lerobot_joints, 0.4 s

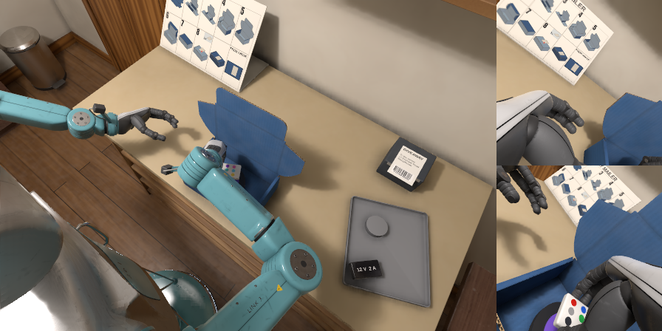R joints 71 16 -77 108 33 -84 61, 475 34 94, 2 1 -100, 92 39 2, 39, tips 15 15 124, 21 69 125, 4 71 125. L joints 72 79 -100 124 144 15 23, 471 211 129, 28 -93 -25, -89 -35 30, 62, tips 15 -8 124, 21 -85 125, 4 -85 126. Torso joints 290. Base. Camera 207 -287 833, 39 29 -87, 61 -79 1
{"right_j1.pos": 70.7, "right_j2.pos": 15.7, "right_j3.pos": -76.6, "right_j4.pos": 107.7, "right_j5.pos": 32.6, "right_j6.pos": -84.0, "right_j7.pos": 61.2, "right_grip.pos": 41, "right_thumb_x.pos": 15.3, "right_thumb_y.pos": 15.5, "right_thumb_z.pos": 124.2, "right_index_x.pos": 21.2, "right_index_y.pos": 68.6, "right_index_z.pos": 125.2, "right_middle_x.pos": 3.8, "right_middle_y.pos": 71.2, "right_middle_z.pos": 125.0, "left_j1.pos": 71.7, "left_j2.pos": 79.2, "left_j3.pos": -99.7, "left_j4.pos": 123.9, "left_j5.pos": 143.9, "left_j6.pos": 15.3, "left_j7.pos": 22.5, "left_grip.pos": 65, "left_thumb_x.pos": 15.0, "left_thumb_y.pos": -8.1, "left_thumb_z.pos": 124.5, "left_index_x.pos": 21.5, "left_index_y.pos": -84.9, "left_index_z.pos": 125.4, "left_middle_x.pos": 3.7, "left_middle_y.pos": -85.2, "left_middle_z.pos": 125.5, "t1.pos": 290.4, "forward.pos": 0.0, "left.pos": 0.0, "turn_left.pos": 0.0}

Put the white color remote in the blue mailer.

{"right_j1.pos": 66.1, "right_j2.pos": 16.1, "right_j3.pos": -79.8, "right_j4.pos": 104.5, "right_j5.pos": 27.2, "right_j6.pos": -78.5, "right_j7.pos": 61.6, "right_grip.pos": 26, "right_thumb_x.pos": 16.3, "right_thumb_y.pos": 35.9, "right_thumb_z.pos": 120.6, "right_index_x.pos": 20.7, "right_index_y.pos": 55.9, "right_index_z.pos": 122.0, "right_middle_x.pos": 4.1, "right_middle_y.pos": 64.2, "right_middle_z.pos": 123.0, "left_j1.pos": 71.8, "left_j2.pos": 79.2, "left_j3.pos": -99.8, "left_j4.pos": 123.9, "left_j5.pos": 144.0, "left_j6.pos": 15.3, "left_j7.pos": 22.5, "left_grip.pos": 65, "left_thumb_x.pos": 14.7, "left_thumb_y.pos": -8.1, "left_thumb_z.pos": 124.5, "left_index_x.pos": 21.4, "left_index_y.pos": -85.1, "left_index_z.pos": 125.4, "left_middle_x.pos": 3.7, "left_middle_y.pos": -85.4, "left_middle_z.pos": 125.6, "t1.pos": 290.2, "forward.pos": 0.1, "left.pos": 0.0, "turn_left.pos": 0.0}
